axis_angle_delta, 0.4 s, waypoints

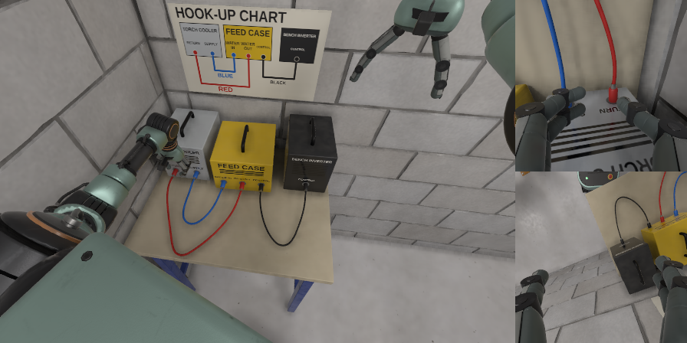R 624 5 1372, -1 0 -100, 0 100 0, 126, tips 0 -75 146, 12 74 147, -12 74 147. L 480 584 940, 7 20 -98, -27 95 18, 38, tips 0 28 145, 12 -27 146, -12 -27 146. Base. Camera 123 40 1603, 57 30 -77, 47 -88 0

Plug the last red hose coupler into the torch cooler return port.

right position: 0.0 0.0 0.0; rotation: 0.55 -0.83 -0.01 0.1
left position: -1.8 -9.3 4.7; rotation: -0.92 -0.40 -0.01 7.7; gripper: 3.7; thumb: 0.0 0.0 0.0; index: 0.0 0.1 0.0; middle: 0.0 0.0 0.0
base: 0.0 0.0 0.0
